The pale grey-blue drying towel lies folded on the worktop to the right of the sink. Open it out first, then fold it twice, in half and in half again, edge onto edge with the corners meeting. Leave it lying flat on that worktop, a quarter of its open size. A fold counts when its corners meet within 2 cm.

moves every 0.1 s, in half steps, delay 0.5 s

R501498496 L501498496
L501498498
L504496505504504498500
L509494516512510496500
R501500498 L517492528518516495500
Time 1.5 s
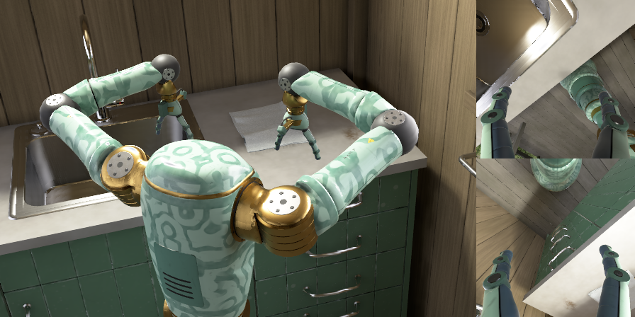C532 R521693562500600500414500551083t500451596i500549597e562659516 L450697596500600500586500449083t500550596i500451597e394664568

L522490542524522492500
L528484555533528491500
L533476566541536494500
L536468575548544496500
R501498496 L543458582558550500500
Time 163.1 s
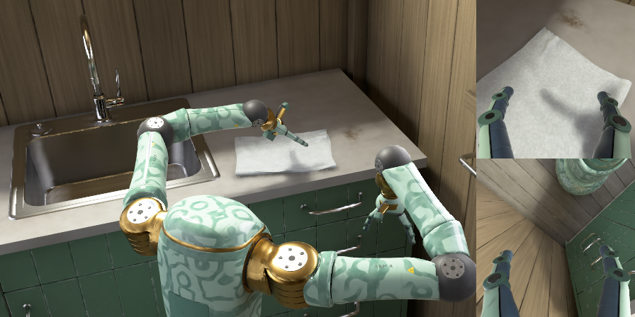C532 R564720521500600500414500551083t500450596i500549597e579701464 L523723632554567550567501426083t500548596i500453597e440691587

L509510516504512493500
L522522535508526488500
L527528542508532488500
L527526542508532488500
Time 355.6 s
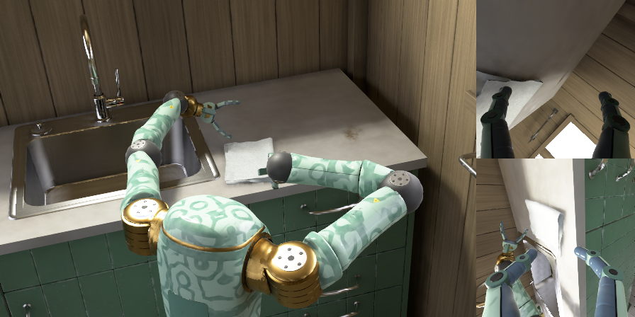C532 R507718581488558581508581443037t500476597i500524597e567693516 L483723660587544521525423558083t500550596i500451597e431707589

hold
hold
L501498491
hold
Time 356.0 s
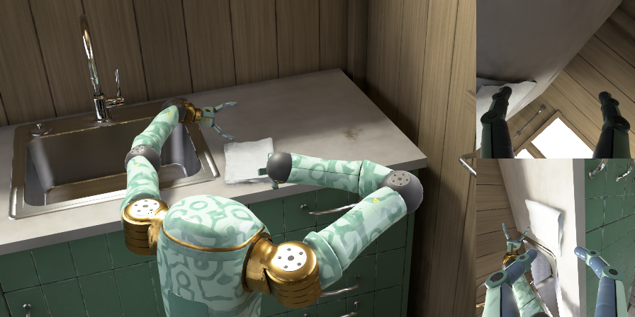C532 R507718581488558581508582443037t500476597i500524597e567693516 L483725661591536523514424563083t500550596i500451597e430711589

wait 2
R511496491t500488500i500512500 L496464485510504510500e487476498
R522492486t500478500i500523500 L488432475521506519500e462454491
R525490481t500477500i500524500 L483426462524508521500e451458486
R525492481 L482436452524508521500e446466483
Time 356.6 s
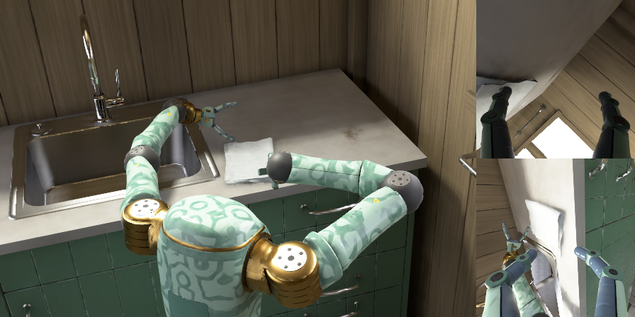C532 R507718581488558581508581443037t500476597i500524597e567693516 L483725661591536523515424563083t500550596i500451597e429711589

R526492484t500493499 L481450436525510520500
R526492484 L477462419527510521500
R524492482 L475470408526510522500
R525492481 L474472403526510522500
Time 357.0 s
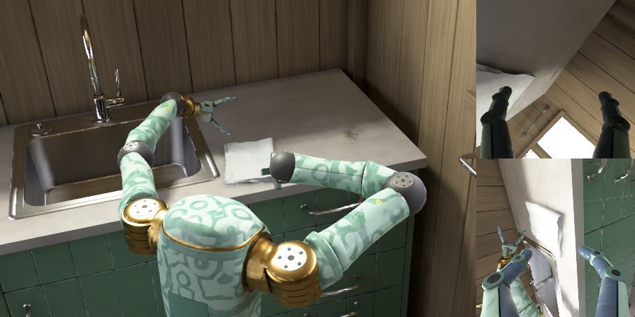C532 R509717580488558581508581443055t500466597i500533598e569693514 L482718659588540523521420556083t500550596i500451597e424706588

R527492482 L475474401524510521500
R526494484 L475476401524510521500
R526494484 L476476404526510522500
R526492484 L476474404526510522500
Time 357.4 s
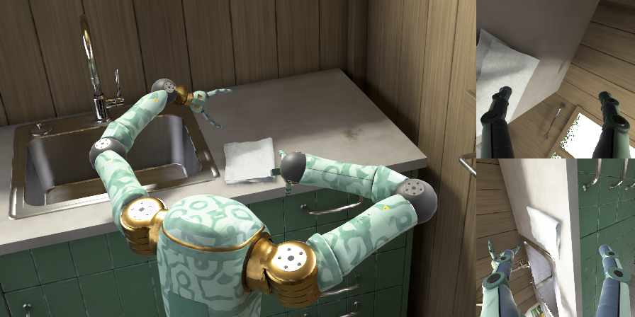C532 R514716577488558581508582443083t500451597i500549597e572693508 L477707646583549526537416539083t500550596i500451597e409701581

R527492482 L476474404526508522500
R527492482 L477476409523508520500
R524492482 L486486442514506512500
R524492482 L495494479
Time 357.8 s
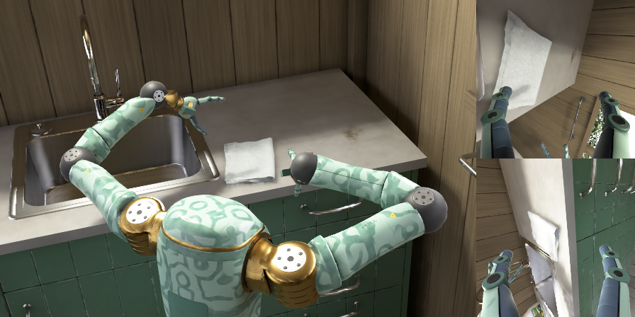C532 R520714573488558581508582443083t500450596i500549597e575693501 L471702626577556531553417520083t500550596i500451597e395701572

R526492484
R525492485
R514494490
L499500497502500501500
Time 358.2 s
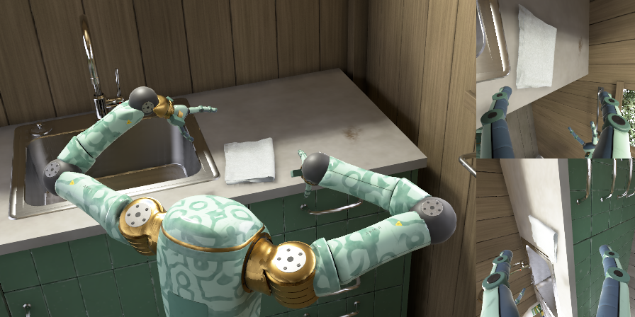C532 R525713570488558581508582443083t500450596i500549597e577694494 L465697606569561538566425501083t500550596i500451597e388703564

hold
R499500497 L499498497500500500500
hold
hold
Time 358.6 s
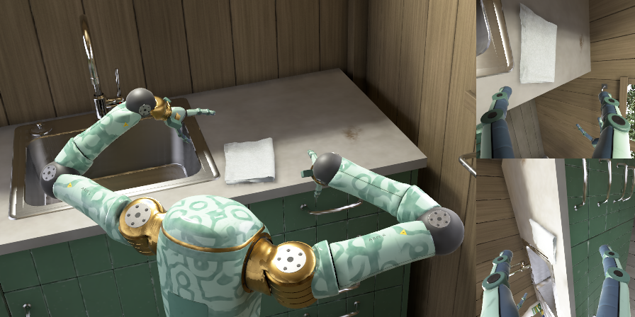C532 R530711567488558581508581443083t500450596i500549597e579695487 L465697604569562538567426499083t500550596i500451597e387703563

hold
hold
hold
hold
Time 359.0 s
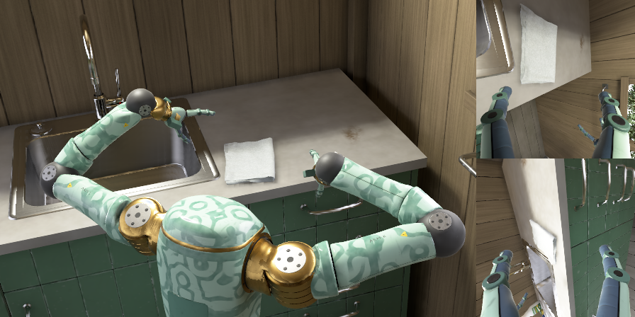C532 R531711567488558581508582443083t500450596i500549597e579695486 L465697604568562538568426499083t500550596i500451597e387703563

hold
hold
hold
hold
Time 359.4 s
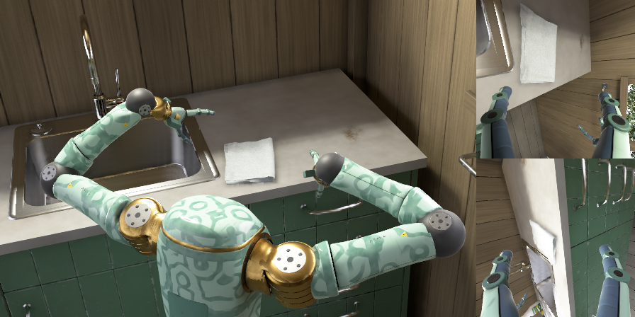C532 R531711567488558581508581443083t500450596i500549597e579695486 L465697604568562538568426499083t500550596i500451597e387703563

hold
hold
hold
hold
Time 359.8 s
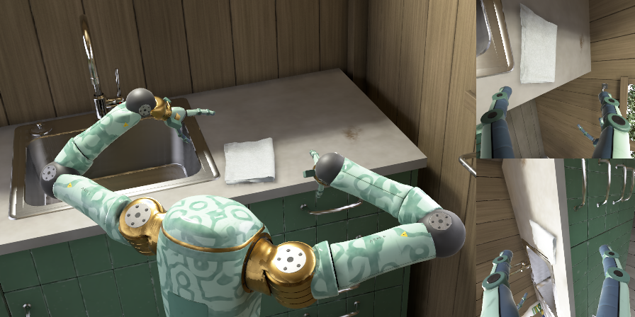C532 R531711567488558581508581443083t500450596i500549597e579695486 L465697604568562538568426499083t500550596i500451597e387703563

done
